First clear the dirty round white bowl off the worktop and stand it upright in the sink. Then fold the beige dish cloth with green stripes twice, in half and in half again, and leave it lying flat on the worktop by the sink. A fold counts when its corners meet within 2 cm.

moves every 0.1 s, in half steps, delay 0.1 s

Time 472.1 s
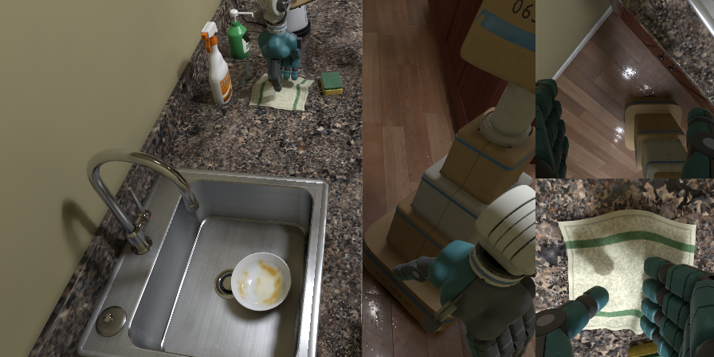C551 R495680510500600501526499597048t500463681i543536684m514536684r486536684l457536684e568608550 L563654299500600500442500581156t500597680i543407683m514407683r486407683l457407683e633614336

hold
hold
hold
R504494498
hold
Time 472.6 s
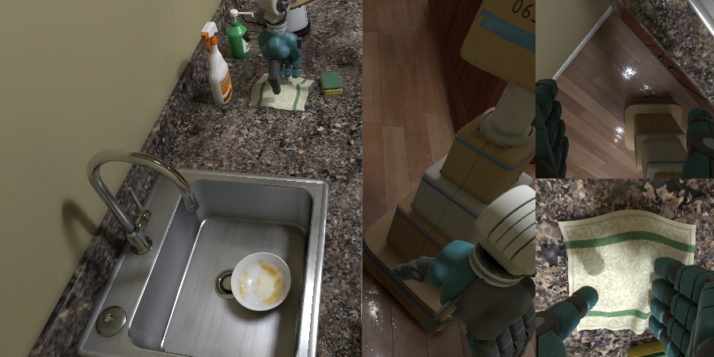C551 R495680510500600501526499597069t500451681i543546684m514546684r486546684l457546684e568608550 L563654299500600500442500581156t500597680i543407683m514407683r486407683l457407683e633614336

hold
Ri500501500m500501500r500501500l500501500
R504500501t500499500
R506504503499500501500
R506506503t500498500i500501500m500501500r500501500l500501500
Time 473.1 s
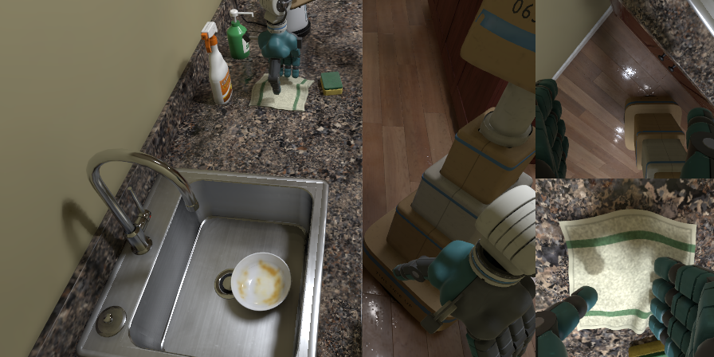C551 R495680510500600501526499597070t500451681i543546684m514546684r486546684l457546684e568608550 L563654299500600500442500581156t500597680i543407683m514407683r486407683l457407683e633614336

R503504503t500499500
R503506503t500498500i500502500m500502500r500502500l500502500
R504504501t500499500i500501500m500501500r500501500l500501500
R504504501t500498500i500502500m500502500r500502500l500502500
